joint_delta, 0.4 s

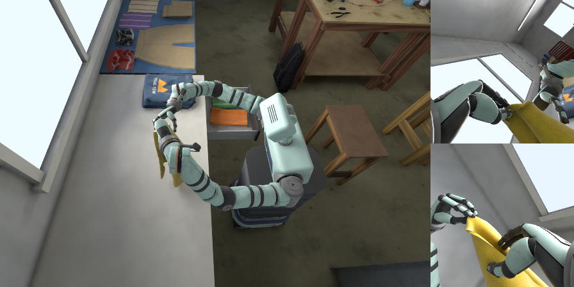R joints 102 50 -43 78 127 -50 75, 621 14 1218, -26 95 -18, 96 27 0, 36, tips 13 15 104, 18 63 105, 4 64 105. L joints 112 33 -1 58 105 -96 12, 640 56 1306, 32 -59 -74, -36 65 -67, 0, tips 14 -32 105, 18 -43 106, 4 -39 105. Torso joints 134. Base. Camera 514 521 1932, -9 -53 -85, -100 7 6

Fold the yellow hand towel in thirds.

R482505500521489515498488t500505500i500493500m500494500 Lt504464479i497527485m501512493 B500500500
